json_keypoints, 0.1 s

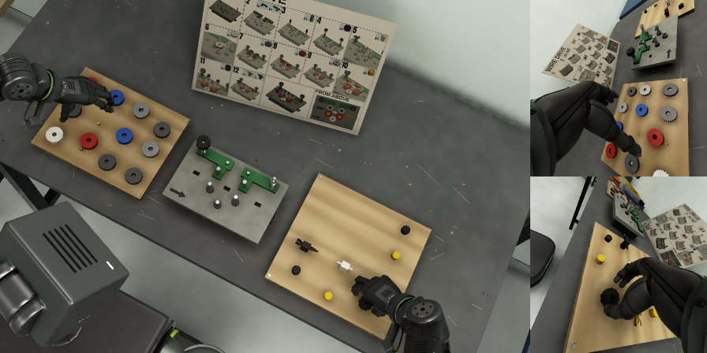R 401 -428 31, 1 2 -100, 43 90 2, 40, tips 13 13 104, 20 66 105, 5 65 105, -8 34 55, -18 33 50. L 450 280 144, 0 0 -100, -71 71 0, 81, tips 13 10 103, 18 -89 104, 3 -90 105, -11 -90 102, -24 -88 86. Base. Camera 34 -251 1396, 35 10 -93, 46 -89 8
{"right": {"points": [400.2, -430.4, 150.7, 388.1, -454.7, 30.0, 413.9, -400.4, 31.5], "thumb": [12.6, 12.8, 104.3], "index": [20.0, 65.9, 104.9], "middle": [5.2, 65.1, 104.8], "ring": [-8.3, 33.9, 55.2], "little": [-17.8, 32.7, 49.8]}, "left": {"points": [450.5, 280.2, 264.1, 414.6, 315.8, 144.2, 485.7, 244.6, 144.0], "thumb": [12.7, 10.4, 103.3], "index": [17.7, -89.1, 104.2], "middle": [3.3, -89.6, 105.2], "ring": [-10.5, -90.1, 102.1], "little": [-23.7, -88.0, 85.7]}, "base": [0.0, 0.0, 0.000]}

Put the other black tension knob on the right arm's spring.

{"right": {"points": [399.9, -429.8, 138.9, 387.9, -454.5, 18.3, 413.9, -399.8, 19.7], "thumb": [12.6, 11.8, 104.5], "index": [20.3, 66.2, 104.9], "middle": [5.2, 65.2, 104.8], "ring": [-8.3, 33.9, 55.4], "little": [-17.2, 32.7, 49.3]}, "left": {"points": [450.2, 280.2, 264.2, 414.3, 315.7, 144.3, 485.4, 244.5, 144.1], "thumb": [12.7, 10.3, 103.3], "index": [17.7, -89.0, 104.3], "middle": [3.3, -89.5, 105.2], "little": [-23.7, -87.9, 85.7]}, "base": [0.1, -0.2, 0.000]}
